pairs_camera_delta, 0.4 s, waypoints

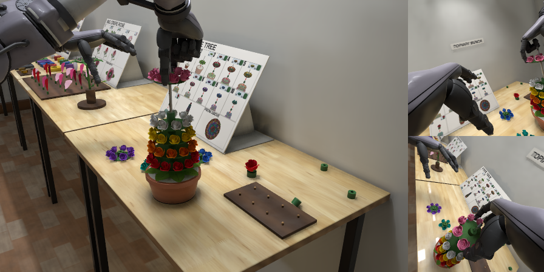R -66 -128 770, -8 91 40, 23 -37 90, 45, tips 14 6 124, 24 88 125, 5 45 63, -12 43 56, -28 40 51. L -233 -185 977, 64 75 13, -75 66 -10, 96, tips 15 12 123, 26 -105 124, 5 -106 125, -16 -106 122, -40 -102 103. Base. Camera 468, 0 -92 -39

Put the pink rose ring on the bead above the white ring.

R: position x=+1 y=+12 z=+5 rotation rx=+0.1 ry=+0.1 rz=-0.1 grip=+2 thumb thumb_x=+0 thumb_y=-1 thumb_z=+0 index index_x=+0 index_y=+1 index_z=+0 ring ring_x=+0 ring_y=+0 ring_z=+0 little little_x=+0 little_y=+0 little_z=+0 | L: position x=+0 y=+0 z=+0 thumb thumb_x=+0 thumb_y=+0 thumb_z=+0 index index_x=+0 index_y=+0 index_z=+0 middle middle_x=+0 middle_y=+0 middle_z=+0 | base forward=+0 left=-1 turn_left=+0.0
